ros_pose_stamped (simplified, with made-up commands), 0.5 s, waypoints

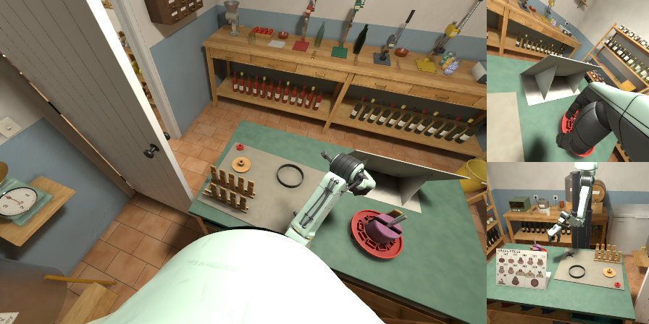R 473 -398 220, -1 -1 -100, 31 -95 1, 21, tips 20 28 149, 20 84 150, 8 52 89, -13 48 79. Base. Camera 104 2 895, 59 2 -80, 3 -100 0
pose: {position: {x: 0.4735, y: -0.3976, z: 0.2201}, orientation: {x: 0.988, y: 0.155, z: -0.007, w: 0.006}}
gripper: {position: 0.0207}
thumb: {thumb_x: 0.0199, thumb_y: 0.0281, thumb_z: 0.1489}
index: {index_x: 0.0200, index_y: 0.0840, index_z: 0.1502}
middle: {middle_x: 0.0075, middle_y: 0.0518, middle_z: 0.0891}
ring: {ring_x: -0.0133, ring_y: 0.0482, ring_z: 0.0794}
base: {forward: 0.0000, left: 0.0000, turn_left: 0.000}

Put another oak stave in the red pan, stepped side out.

pose: {position: {x: 0.5091, y: -0.2642, z: 0.2137}, orientation: {x: 0.904, y: 0.427, z: -0.003, w: -0.001}}
gripper: {position: 0.0211}
thumb: {thumb_x: 0.0200, thumb_y: 0.0275, thumb_z: 0.1490}
index: {index_x: 0.0199, index_y: 0.0833, index_z: 0.1501}
middle: {middle_x: 0.0074, middle_y: 0.0520, middle_z: 0.0895}
ring: {ring_x: -0.0133, ring_y: 0.0481, ring_z: 0.0794}
base: {forward: -0.0001, left: 0.0000, turn_left: 0.000}
